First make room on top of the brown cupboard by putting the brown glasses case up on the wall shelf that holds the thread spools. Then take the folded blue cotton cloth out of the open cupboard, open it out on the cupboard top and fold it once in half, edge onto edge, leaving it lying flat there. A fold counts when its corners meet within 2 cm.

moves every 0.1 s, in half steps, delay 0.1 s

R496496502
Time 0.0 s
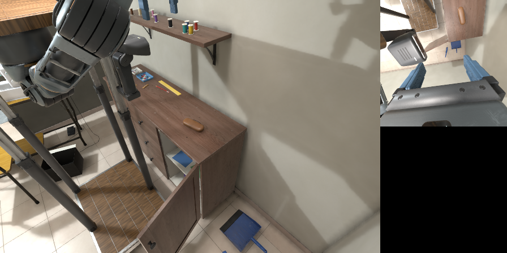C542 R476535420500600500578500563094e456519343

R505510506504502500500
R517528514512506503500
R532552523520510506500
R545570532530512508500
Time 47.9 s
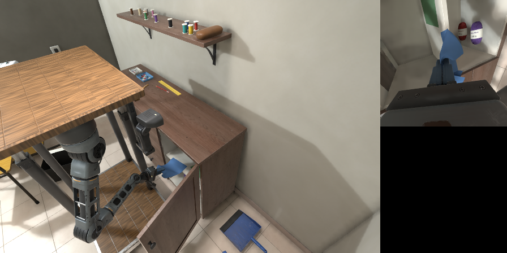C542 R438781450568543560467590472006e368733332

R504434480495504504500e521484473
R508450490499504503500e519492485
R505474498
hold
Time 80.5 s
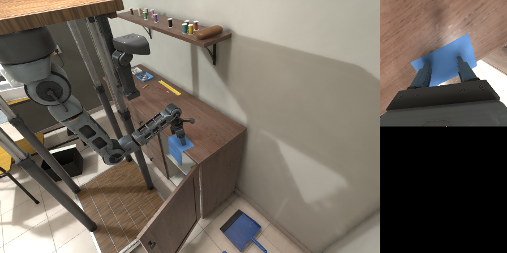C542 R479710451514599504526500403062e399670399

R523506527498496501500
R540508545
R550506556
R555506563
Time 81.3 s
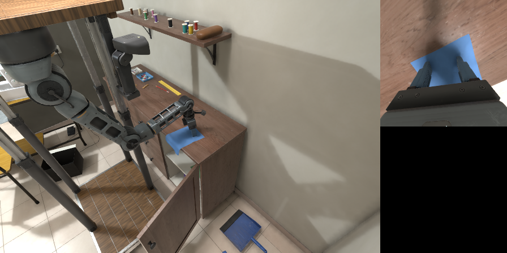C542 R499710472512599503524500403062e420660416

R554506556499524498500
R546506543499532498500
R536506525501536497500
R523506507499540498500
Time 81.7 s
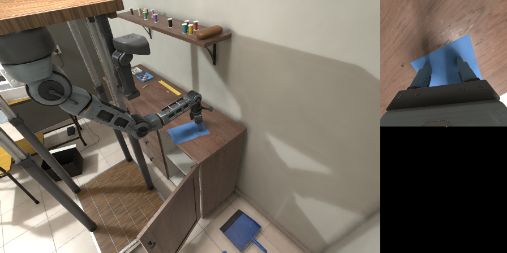C542 R509710481513599501503500400062e430652425

R515506493499540498500
R506506484499540498500
R500506476499540498500
R494506472499540498500
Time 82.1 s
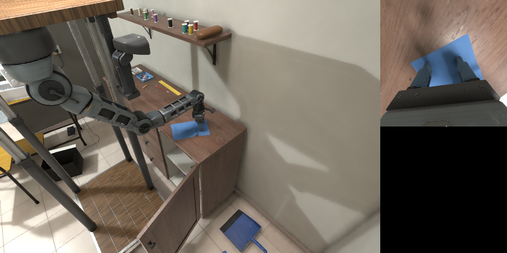C542 R511710479513599497475500403062e431650426

R489506467499540498500e482512495
R485506463497540499500e480514494
R483506462498540501500
R483506457500540500500
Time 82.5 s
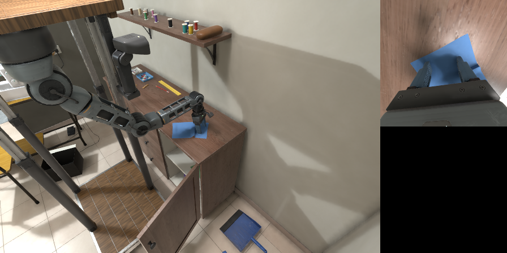C542 R509710472512599494449500414062e428653425

R480506456499540498500
R477506455497540499500
R477506455498540501500
R477506454498538501500
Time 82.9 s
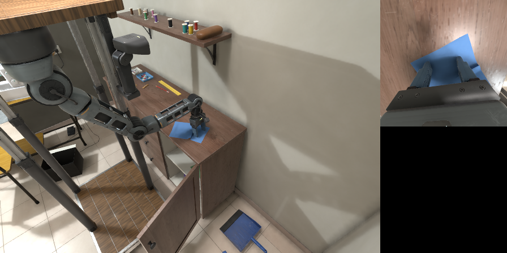C542 R506710464509599491427500432062e424657421

R476506452498538501500
R475506454498536501500
R477506460498534501500
R481506467498526501500
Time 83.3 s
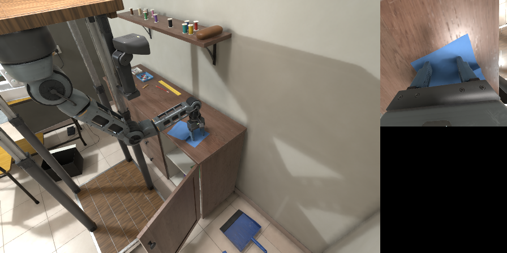C542 R502710455506599489412500452062e420660417

R484506474497518499500
R489506485497510499500
hold
hold
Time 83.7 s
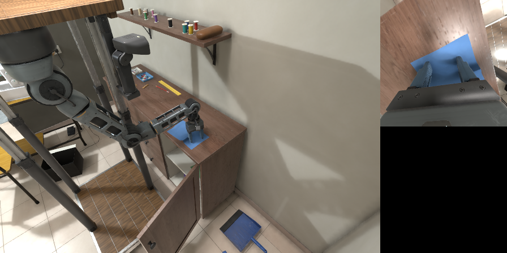C542 R500710452506599488408500460062e418661416

hold
R498508492498498501500
R503510488498494501500
R509512481498492501500
R512512479498492501500
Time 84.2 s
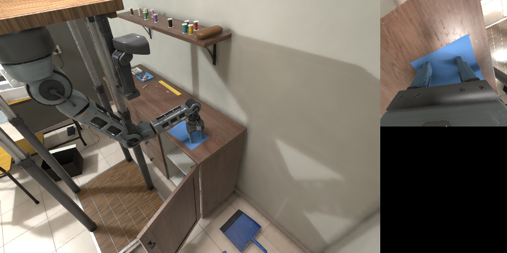C542 R502710451506599488410500457062e419661415

R515512475
R513512476e504498500
R511512480e502498504
R506512484
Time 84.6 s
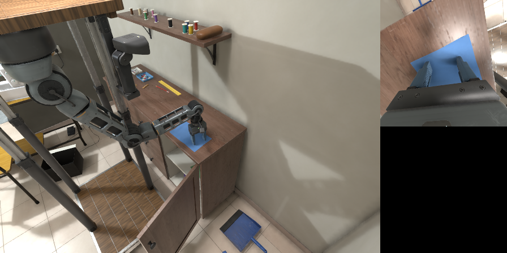C542 R505711447506599489411500455062e420660415

hold
R498512492496500500500
hold
hold
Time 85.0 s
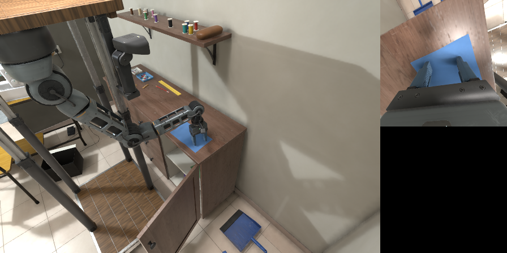C542 R505710446506599488411500454062e420660415

R498500496498498501500
R498486501498496501490
R494468520502490504490
R488456541507486506479
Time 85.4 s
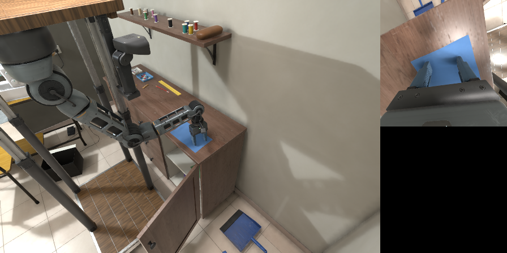C542 R505708447505599489413499451062e421660416

R484460556512482508500
R483472563515478509500
R482486567516476510500
R481500564514478511500
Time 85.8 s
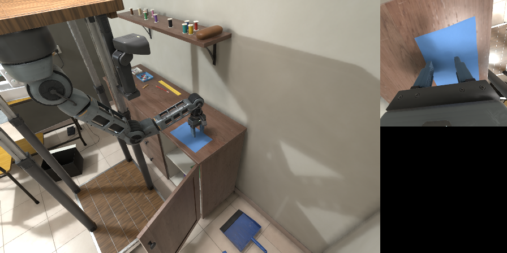C542 R502703460500600499421499439052e423658419

R485512544510484508500
R491514524507490506500
R495510509
hold
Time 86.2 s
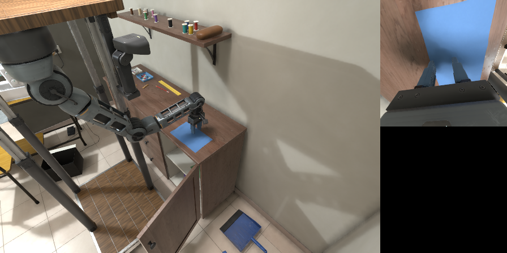C542 R500705466495600504426499432041e424656421

hold
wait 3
R497498499
R497504499
R498508501
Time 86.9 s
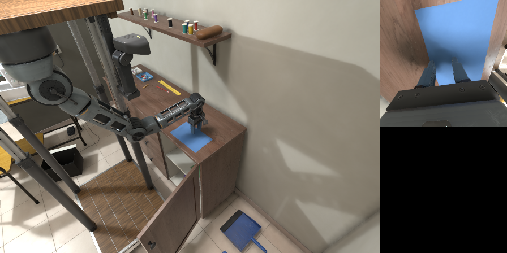C542 R500706466495600504426499432041e424656421

R498508501
R498508501
R496508500
R496508500
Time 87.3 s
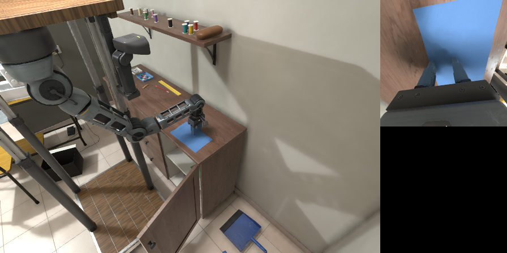C542 R500709466495600504426499432041e424657421

R498508501
R498508501
R498508501
R497510499
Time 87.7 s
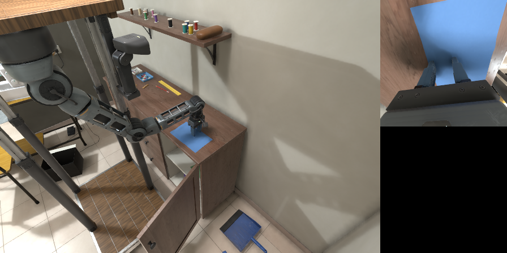C542 R501711466495600504426499432041e424657421

R497496499
hold
hold
hold
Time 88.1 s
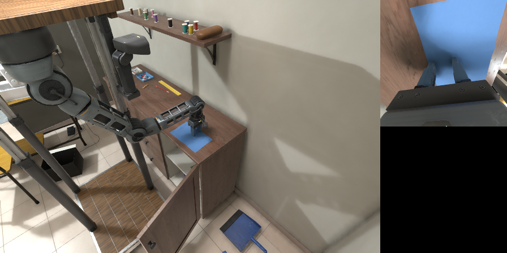C542 R501711466495600504426499432041e424657420

hold
hold
R496500500
R496504500
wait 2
R497504499500500500490
R497504499500500500490
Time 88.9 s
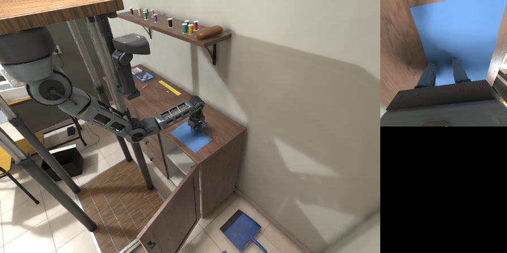C542 R501711466496600504426500432041e424657420

R496504500498500501490
R496504500499500503490
R496504500499500503490
R495504498501500502490
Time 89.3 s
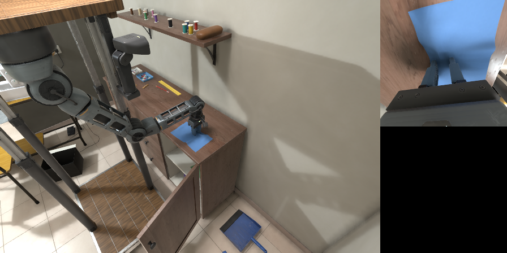C542 R501711467496600504426500432026e424657420

R495504498500500500490
R495504498498500501490
R495504498498500501493
R495504498501500502494
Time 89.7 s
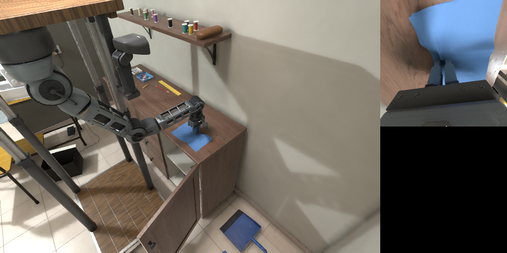C542 R501711467496600504426500432008e424657420

R495504498
hold
hold
hold
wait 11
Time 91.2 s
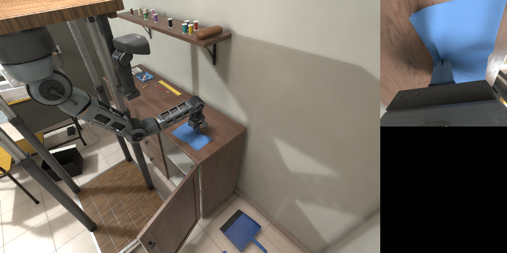C542 R501711466496600504426500432003e424657420

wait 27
R496488500501500497500
R498470501503502497500
R499446503507502492500
R498436501508502490500
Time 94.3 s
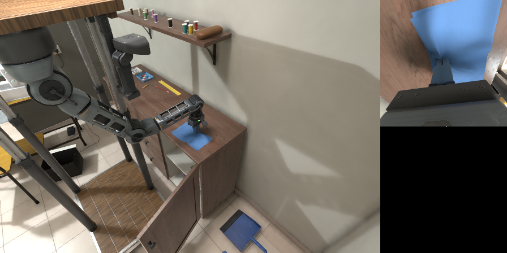C542 R501705467499600507426504433002e423658419

R496454500507500492495
R498480501503500497500
hold
hold
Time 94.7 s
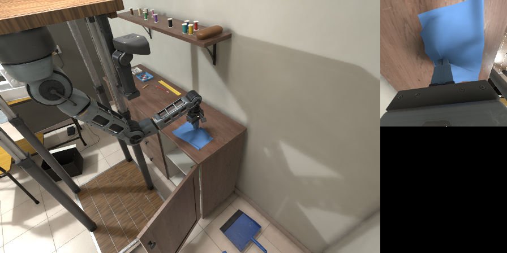C542 R501700467502600510426508433002e422659418

hold
hold
R491466495506502493500
R486438489511502486500
R475432479514502483500
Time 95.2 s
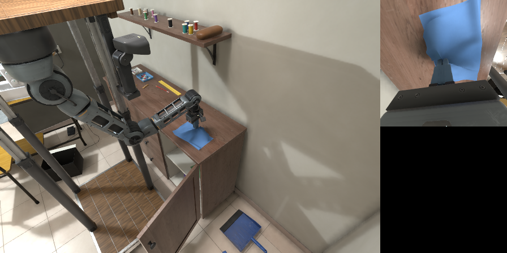C542 R500694465507599513426514435002e419660416

R465446472515502484500
R457460465513500485500
R451470461512500488500
R447480456510500489500
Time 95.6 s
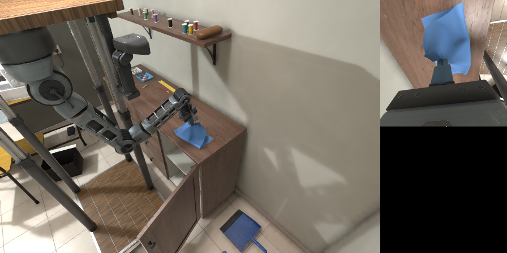C542 R492685459518596523428529437002e409666407

R446488454508502490500
R448494453509502491500
R447498456507500492500
R446502454507500492500
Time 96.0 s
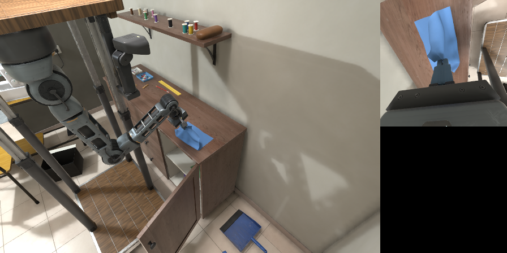C542 R481684449525593528429537440002e395671396

R447506456506500493500
R449514455506500493500
R450522459506500493500e432500434
R455534464505500496500
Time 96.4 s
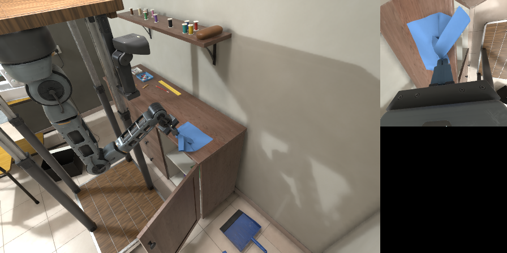C542 R471687440529590532431543442002e381672383

R462544469505500496500
R474556477
R483562486503500497500
R490562493
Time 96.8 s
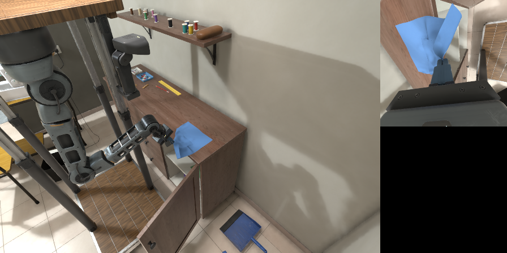C542 R465699435531589534432546443002e370670374

R495556498
R496542500
R498530501
R498514501
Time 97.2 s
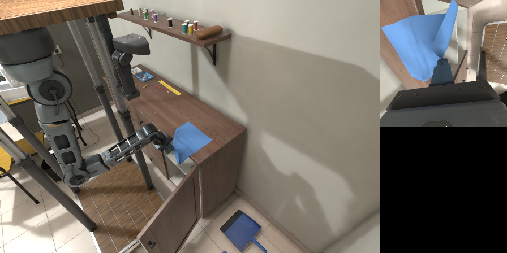C542 R465709434532588535432547443002e367670372

hold
hold
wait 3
R499498503
R501498502
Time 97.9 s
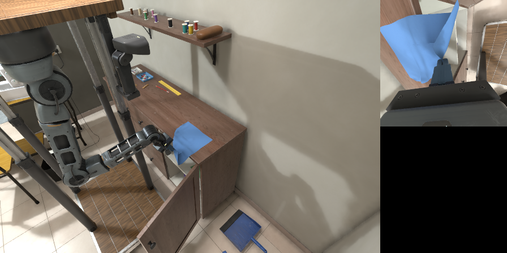C542 R465709434532588535432547443002e367670372

R501498502
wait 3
R498498501500500500540
R498498501500500500540
R498498501500500500540
R498496501500500500540
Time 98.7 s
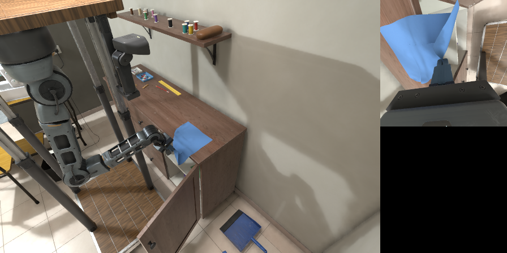C542 R465710434532588535432547443002e367670372

R498496501499500498540
R499496503499500498536
hold
R498498501
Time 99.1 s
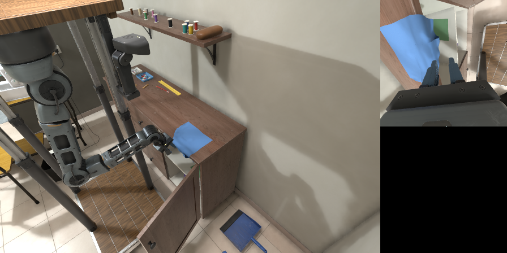C542 R465709434532588534433547443037e367670372

hold
hold
hold
hold
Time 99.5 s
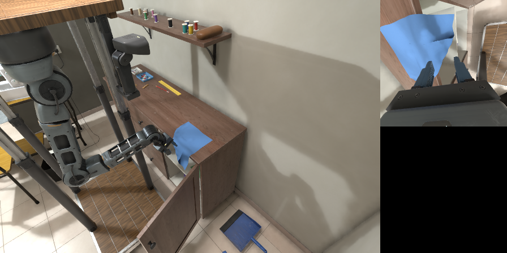C542 R465709434532588534433547443050e367670372

hold
hold
hold
hold
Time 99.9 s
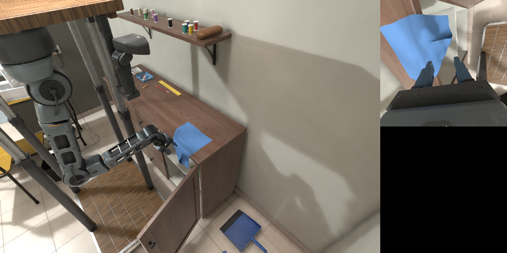C542 R465709434532588534433547443050e367670372

hold
hold
hold
hold
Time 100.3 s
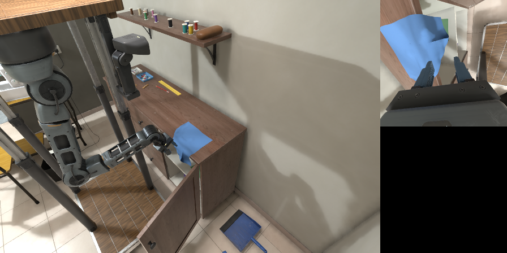C542 R465709434532588534433547443050e367670372

hold
hold
hold
hold
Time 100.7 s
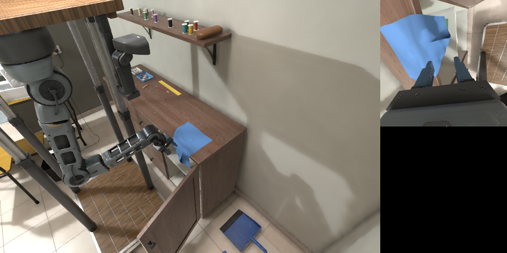C542 R465709434532588534433547443050e367670372

R499494503500502500500
R504478505499508503500
R510462508498516505500
R517454514495526509500
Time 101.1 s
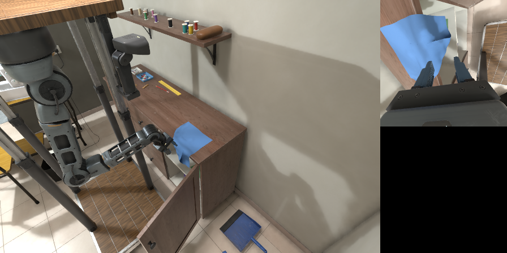C542 R465707435532589533430546445050e369670374

R523456520494534511540
R527462525497536512540
R527470525497536512540
R528476527498536514540
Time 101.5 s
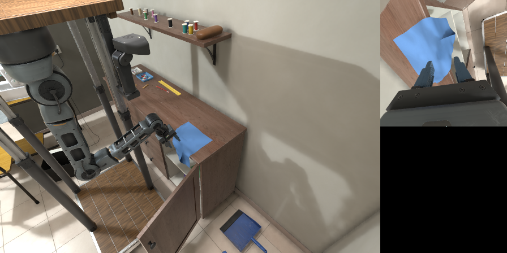C542 R471699439532592523416538463050e379672383

R529480529500538513540
R529486529500538513535
R527488530501536513500
R529490529503536512500
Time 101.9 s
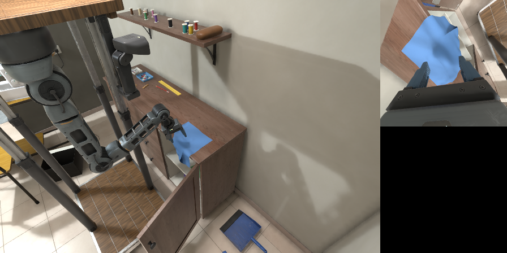C542 R477696445527595515405529487081e390672393

R529490529504536514500
R528492531504536514500
R528496531505536511500
R528498531507538510500
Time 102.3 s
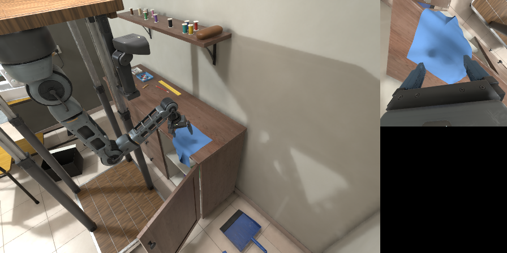C542 R483695451521597511403520513094e400670401

R528498531507538510500
R528500533507536510500e533486538
R530502532509536509500e528484538
R528504533510538507500
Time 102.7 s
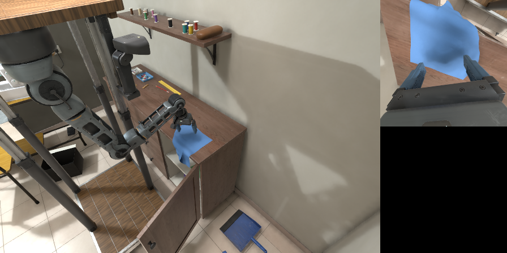C542 R490696457517598511409511540094e407667408

R529506531509538505500
R529512531509536505500
R529518531509536505500
R526530528506536504500
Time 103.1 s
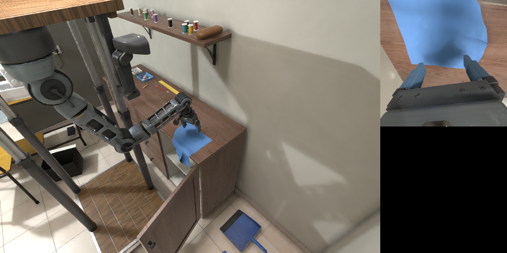C542 R496698464515598513423504563094e412664413

R522536525505530502500
R514540516504520500500
R506536508502510499500
R501522502
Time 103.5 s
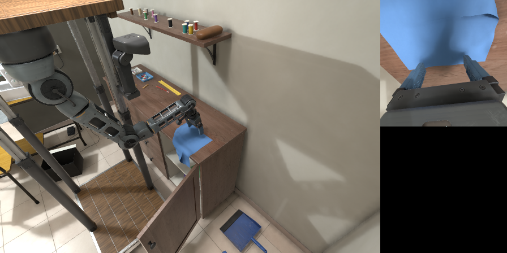C542 R501707468516598513436500577094e414662416

R498506501500502500500
hold
hold
hold
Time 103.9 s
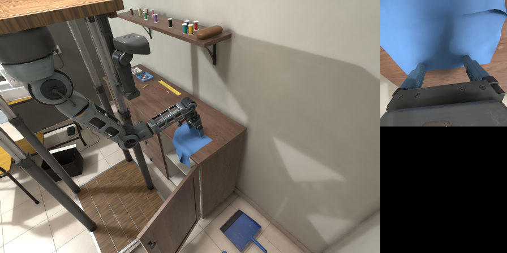C542 R501709468516598513437500578094e414662416

hold
R497496499
hold
R497496499
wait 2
R497498499
R497502499
R498506501
R496508502
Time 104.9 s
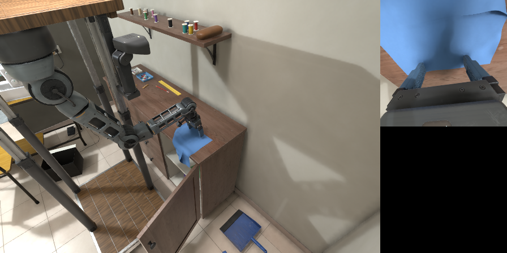C542 R501709468516598513437500578094e414663415

R496508502
R496510500
R497496499
hold
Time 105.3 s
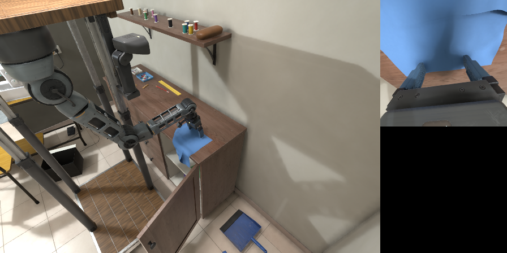C542 R501710468516598513437500578094e414662415

hold
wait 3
R496500500
R495502498499498498500
R484502490
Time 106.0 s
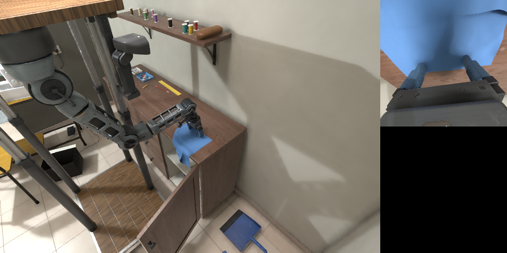C542 R501710468516598513437500578094e414663415

R470502478
R456504465500500500500
R445504457
R439502453
